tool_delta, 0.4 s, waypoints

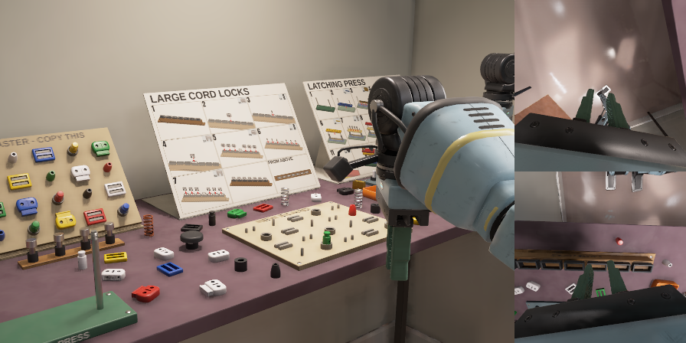R 567 290 1308, 0 100 0, -61 0 -79, 26. L 179 292 666, 0 100 0, 7 0 100, 24. Base. Camera 397, 0 24 97, 100 0 0

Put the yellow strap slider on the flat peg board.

R500500500 L500500500 B523507505
